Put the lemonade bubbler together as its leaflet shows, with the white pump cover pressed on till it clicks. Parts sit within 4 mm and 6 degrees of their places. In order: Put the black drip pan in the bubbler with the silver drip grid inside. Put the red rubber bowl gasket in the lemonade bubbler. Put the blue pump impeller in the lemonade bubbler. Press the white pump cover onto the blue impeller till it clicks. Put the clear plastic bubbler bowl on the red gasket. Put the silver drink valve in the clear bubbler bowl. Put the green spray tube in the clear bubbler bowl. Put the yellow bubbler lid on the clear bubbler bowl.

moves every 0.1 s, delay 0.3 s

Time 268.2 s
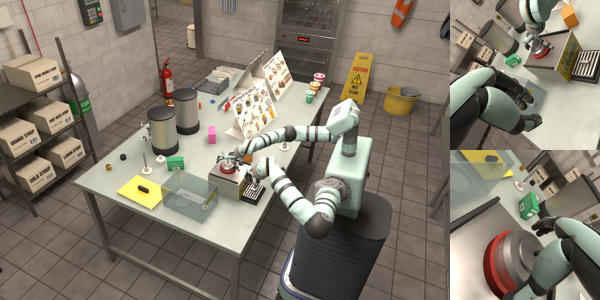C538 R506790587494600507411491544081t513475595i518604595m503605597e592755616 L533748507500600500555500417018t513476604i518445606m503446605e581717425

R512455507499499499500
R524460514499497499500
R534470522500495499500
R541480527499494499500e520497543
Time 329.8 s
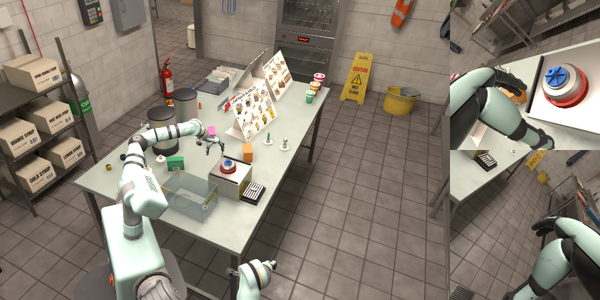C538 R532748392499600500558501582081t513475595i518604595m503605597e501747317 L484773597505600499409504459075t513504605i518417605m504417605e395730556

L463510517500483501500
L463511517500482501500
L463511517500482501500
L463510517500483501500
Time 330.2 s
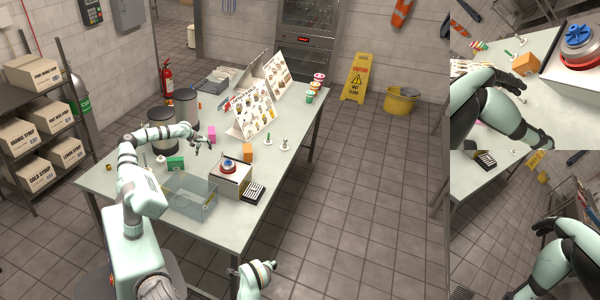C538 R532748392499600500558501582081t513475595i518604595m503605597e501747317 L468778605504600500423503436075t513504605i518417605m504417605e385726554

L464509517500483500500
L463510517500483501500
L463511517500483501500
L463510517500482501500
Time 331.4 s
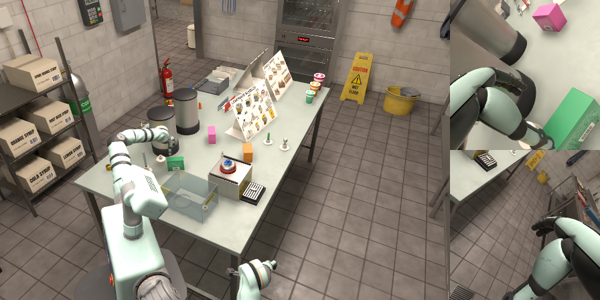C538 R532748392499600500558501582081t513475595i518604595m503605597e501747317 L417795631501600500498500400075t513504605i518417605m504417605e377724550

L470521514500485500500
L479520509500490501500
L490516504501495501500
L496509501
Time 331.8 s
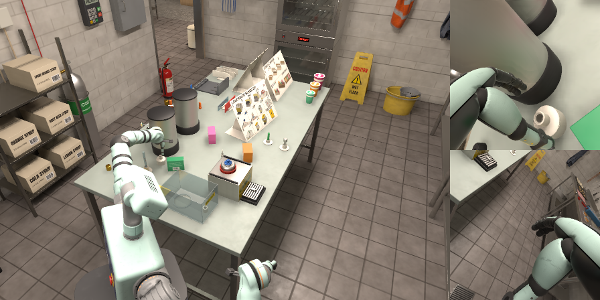C538 R532748392499600500558501582081t513475595i518604595m503605597e501747317 L405803638501600499520499402075t513504605i518417605m504417605e380729553

hold
hold
hold
hold
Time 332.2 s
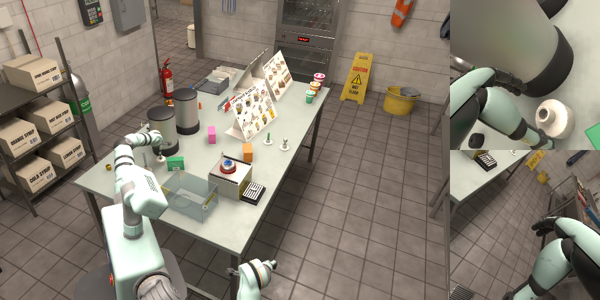C538 R532748392499600500558501582081t513475595i518604595m503605597e501747317 L402808639500600500524500403075t513504605i518417605m504417605e381732554

hold
L501498498
hold
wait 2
L499505499t500499500i500502500m500501500
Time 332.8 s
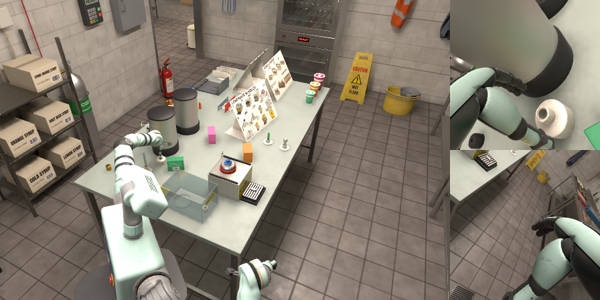C538 R532748392499600500558501582081t513475595i518604595m503605597e501747317 L402808639500600500524500403075t513504605i518417605m504417605e381732554

L499512499t500489501i499508501m500504500
L499514499t500499500i500503500m500503500
L499514499t500491501i500507501m500504500
L499514499t500503499i500498499m500501500
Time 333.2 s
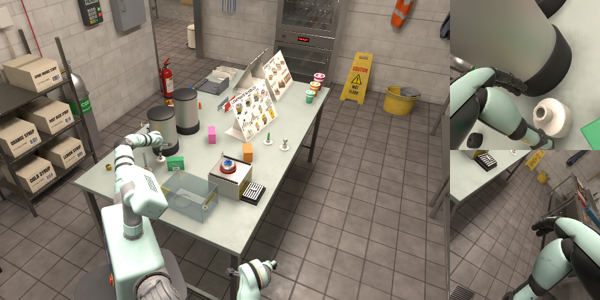C538 R532748392499600500558501582081t513475595i518604595m503605597e501747317 L402812639500600500524500403067t513500605i518421606m504419605e382734554

L499513499
L499513499
L499511499i500498500
L500506499
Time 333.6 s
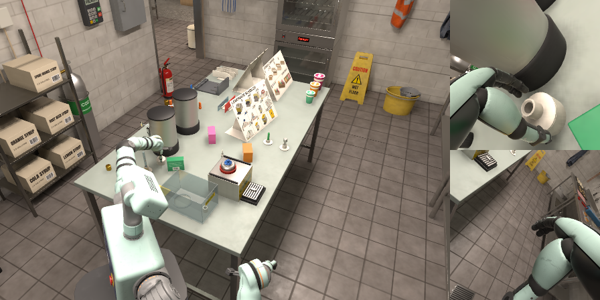C538 R532748392499600500558501582081t513475595i518604595m503605597e501747317 L402818639500600500524500403066t513499605i518422605m504421605e383738556

hold
hold
hold
Lt500494500i500506500m500505500
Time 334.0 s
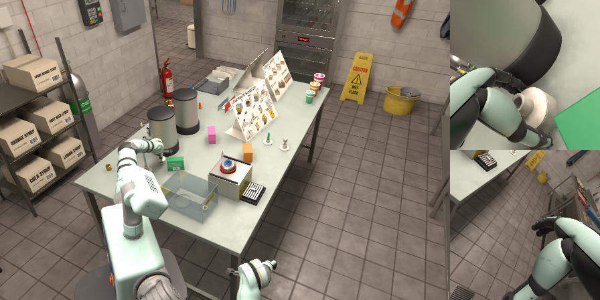C538 R532748392499600500558501582081t513475595i518604595m503605597e501747317 L402822639500600500524500403069t513502604i518420605m504420605e384740556

hold
Li500506500m500505500
Lt500495500i500506500m500505500
Lt500495500i500506500m500505500
Lt500495500i500505500m500505500
Lt500500501i500500501m500505500
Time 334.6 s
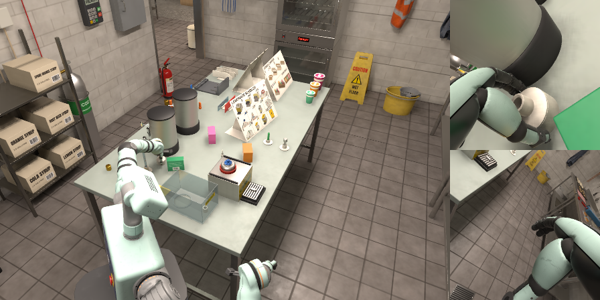C538 R532748392499600500558501582081t513475595i518604595m503605597e501747317 L402821639500600500524500403057t513496604i518427605m504426605e384740556

Lt500496500i500503500m500501500
Lt501487500i500508500m500502500
Lt501478497i500513498m500505499
Lt501477497i500514498m500506499
Lm500507499
Li499515499m500508499
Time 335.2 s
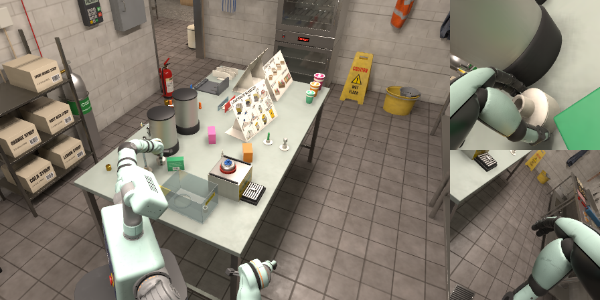C538 R532748392499600500558501582081t513475595i518604595m503605597e501747317 L402821639500600500524500403052t513494605i518429605m504429605e384740556

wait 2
L499486499
L499473499
L500461498
L501451498
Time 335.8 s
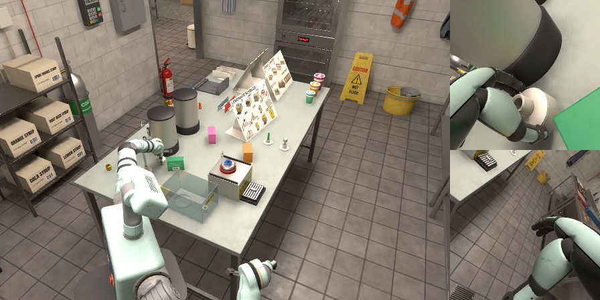C538 R532748392499600500558501582081t513475595i518604595m503605597e501747317 L402818639500600500524500403051t513493605i518429606m503430605e384739556

L506449495500501500500
L513451492499502500500
L523457488499503500500
L533463483500504500500
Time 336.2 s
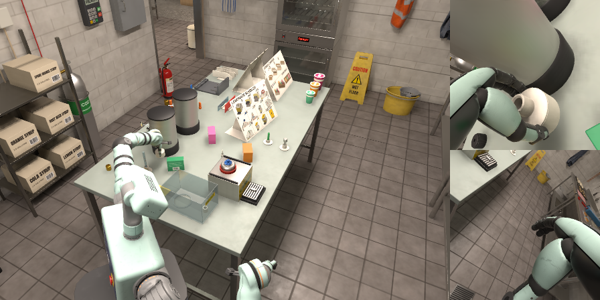C538 R532748392499600500558501582081t513475595i518604595m503605597e501747317 L403800638500600501524501403051t513493605i518429606m503430605e379728552

L539471480500505500500
L543478479499505499500
L545482478499506499500
L545485477500506500500
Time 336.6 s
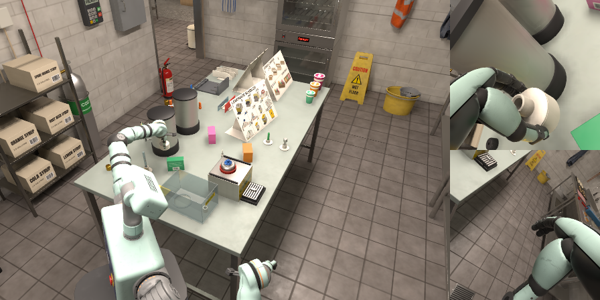C538 R532748392499600500558501582081t513475595i518604595m503605597e501747317 L417784631500600500518501402051t513493605i518429606m503430605e377723550

L545487477500506500500
L545488477500506500500
L545488477499506500500
L545488477499506500500
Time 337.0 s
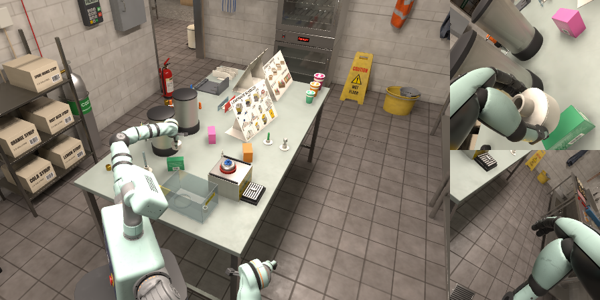C538 R532748392499600500558501582081t513475595i518604595m503605597e501747317 L437778622500600500509500400051t513493605i518429606m503430605e380724552

L545488477500505500500
L545487477500505499500e527506507
L546488477500506499500
L545488476500506500500
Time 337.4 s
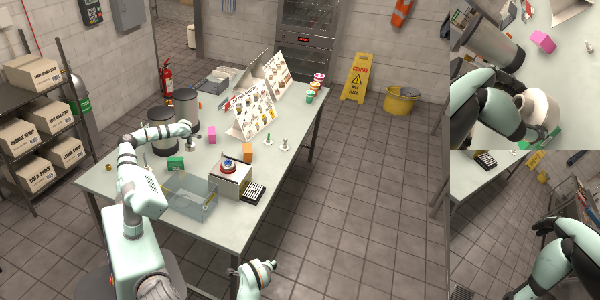C538 R532748392499600500558501582081t513475595i518604595m503605597e501747317 L457773611500600500501500400051t513493605i518429606m503430605e390729555

L545488477500506500500
L545487477500506499500
L545488477500506499500
L544490477500506500500
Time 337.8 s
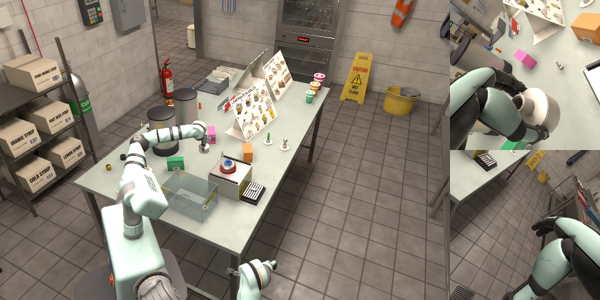C538 R532748392499600500558501582081t513475595i518604595m503605597e501747317 L478768601500600500492500400051t513493605i518429606m503430605e404731557

L542495478500505500500
L539501480501505499500
L526508486501504499500
L512512493
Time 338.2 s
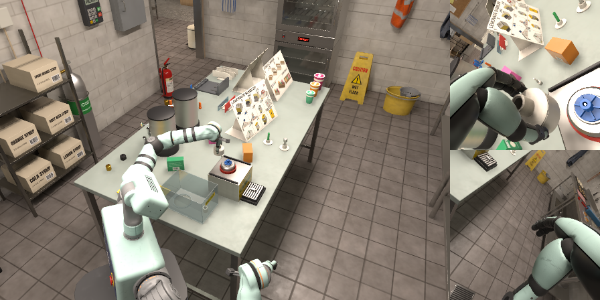C538 R532748392499600500558501582081t513475595i518604595m503605597e501747317 L498765591500600499483499401051t513493605i518429606m503430605e421733556

L503508497
hold
hold
hold
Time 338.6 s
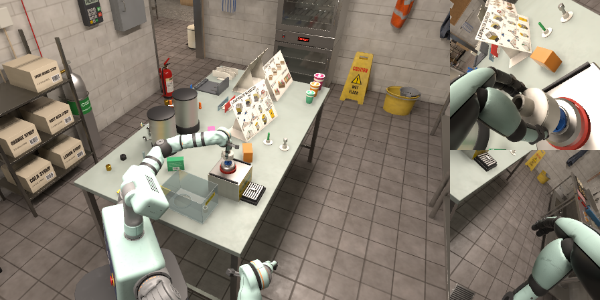C538 R532748392499600500558501582081t513475595i518604595m503605597e501747317 L506769587500600500480500402051t513493605i518429606m503430605e427736555

hold
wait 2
L498499500
hold
L498498500
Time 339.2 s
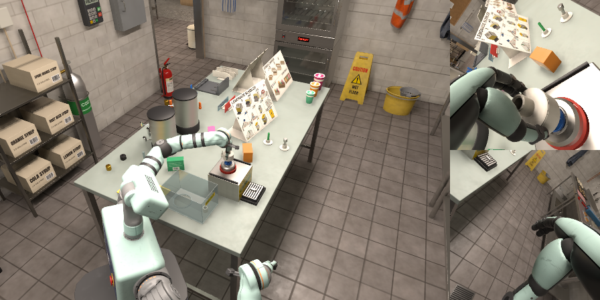C538 R532748392499600500558501582081t513475595i518604595m503605597e501747317 L506769587500600500480500402051t513493605i518429606m503430605e427736555

hold
hold
L499500499
L499502499
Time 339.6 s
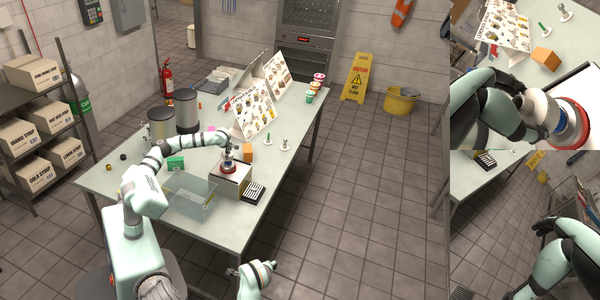C538 R532748392499600500558501582081t513475595i518604595m503605597e501747317 L506769587500600500480500402051t513493605i518429606m503430605e427736555

L499503500
L499504500
L499504500
L499503500
L499503499
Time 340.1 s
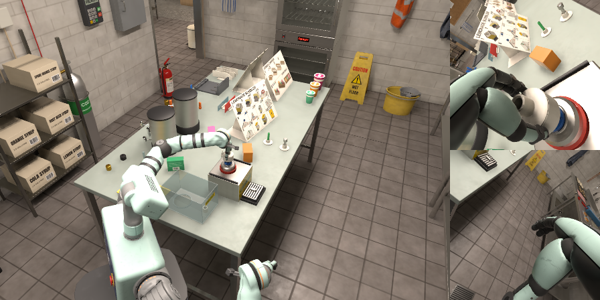C538 R532748392499600500558501582081t513475595i518604595m503605597e501747317 L506771587500600500480500402051t513493605i518429606m503430605e426737555

L499504499
L498504500
L498504500
L499504500
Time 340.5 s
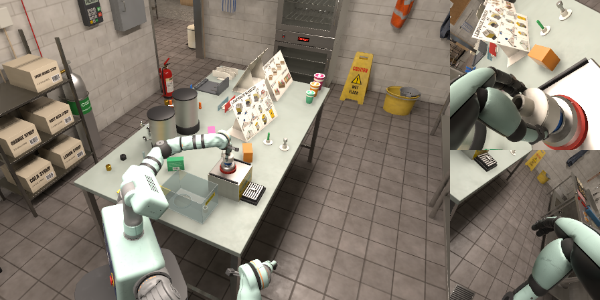C538 R532748392499600500558501582081t513475595i518604595m503605597e501747317 L506773587500600500480500402051t513493605i518429606m503430605e426738555

L499503499
L499503499
L499504500
L499504500
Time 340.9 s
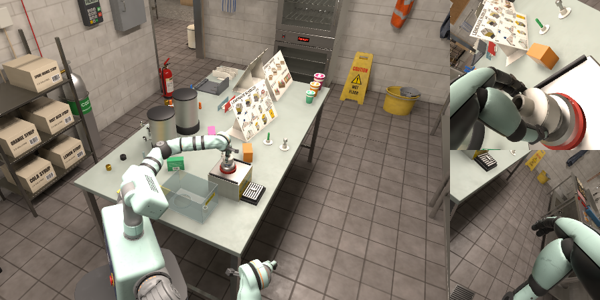C538 R532748392499600500558501582081t513475595i518604595m503605597e501747317 L506776587500600500480500402051t513493605i518429606m503430605e426739555

L499503500
L499504499
L498504499
L498502500
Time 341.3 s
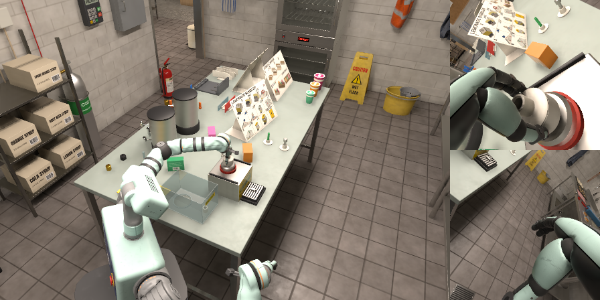C538 R532748392499600500558501582081t513475595i518604595m503605597e501747317 L506778587501600500480500402051t513493605i518429606m503430605e426740555

L499501500
hold
L499501500
hold
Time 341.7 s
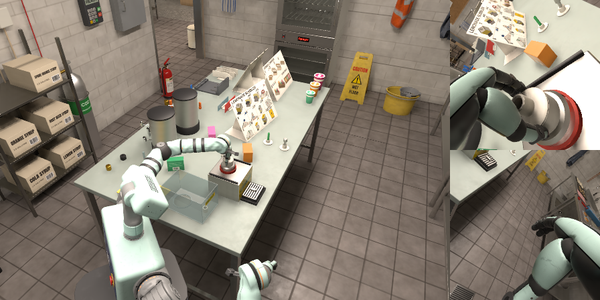C538 R532748392499600500558501582081t513475595i518604595m503605597e501747317 L506780587501600500480500402051t513493605i518429606m503430605e426740555

L499500500
hold
L499499500
L499498500
L499498500
L499497500
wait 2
Lt500489499i499507499m501503499
Lt500499500i500499500m500499500
Lt500501500
Lt500501500i500498500m500498500
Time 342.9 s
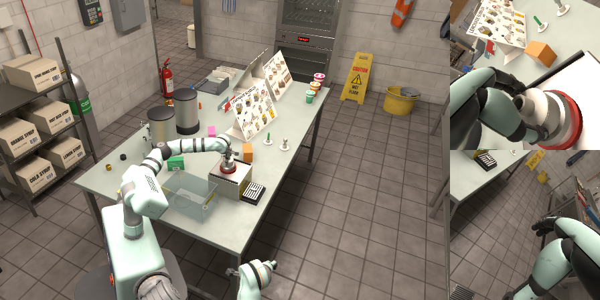C538 R532748392499600500558501582081t513475595i518604595m503605597e501747317 L506779587500600500480500402054t512495604i518428605m503429605e426740555

Lt500501500i500498500m500498500
Lt500502500i500497500m500497500
Lt500508500i500492500m500491500
Li500492500m500491500
Lt500505500
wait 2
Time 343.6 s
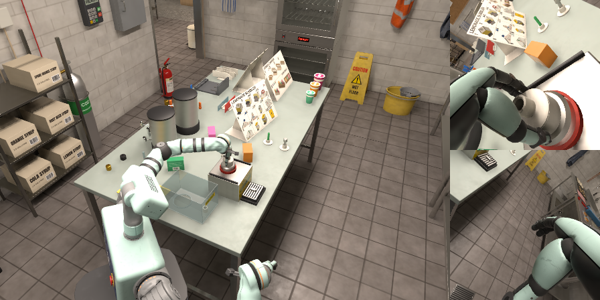C538 R532748392499600500558501582081t513475595i518604595m503605597e501747317 L506779587501600500480500402070t512503604i518420606m503420605e426740555

hold
L499487499
L498474499
L496464496500501500500
L493457491500504500500
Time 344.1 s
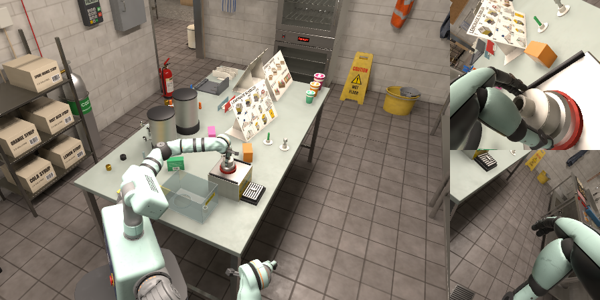C538 R532748392499600500558501582081t513475595i518604595m503605597e501747317 L506776587500600500480500402072t512503604i518419606m503419605e426739555

L486463481500510500500
L479473472500515500500
L476481468500517500500
L475487466499517501500
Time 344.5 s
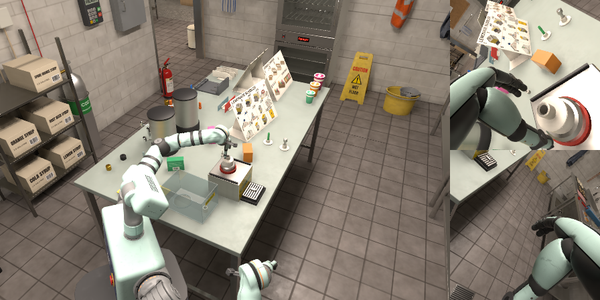C538 R532748392499600500558501582081t513475595i518604595m503605597e501747317 L503761583501600500472501404072t512503604i518419606m503418605e422733555

L476491466499518501500
L476493467499518501500
L476493466499518501500
L476493466499518501500
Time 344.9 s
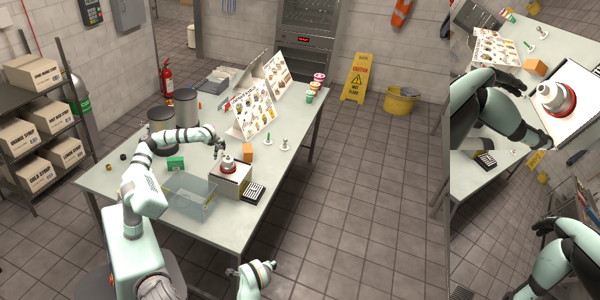C538 R532748392499600500558501582081t513475595i518604595m503605597e501747317 L492755569501600501448502415072t512503604i518419606m503418605e407728557

L476492466498517500500
L476492466498517500500
L476493467499518501500
L476493467499518501500
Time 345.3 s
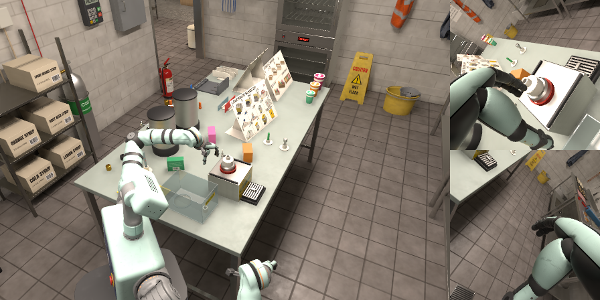C538 R532748392499600500558501582081t513475595i518604595m503605597e501747317 L482752554501600501427501432072t512503604i518419606m503418605e393724555

L477493468499517501500
L479493470499516500500
L483494477499512500500
L489496485499508501500
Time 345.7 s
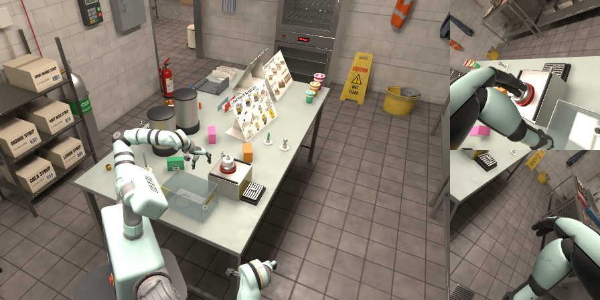C538 R532748392499600500558501582081t513475595i518604595m503605597e501747317 L472749539500600501412501453072t512503604i518419606m503418605e380718550

L494498492
L498499498499502500500
hold
hold
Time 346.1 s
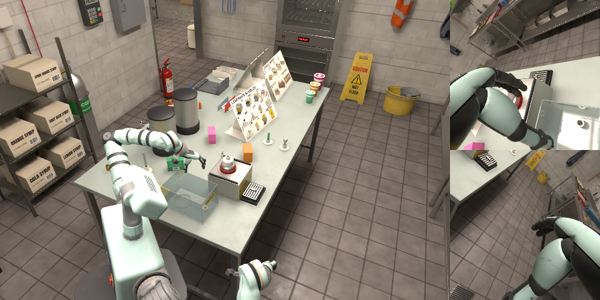C538 R532748392499600500558501582081t513475595i518604595m503605597e501747317 L466748532500600501406500465072t512503604i518419606m503418605e374716546

hold
B501497503
B503492510
B504487517
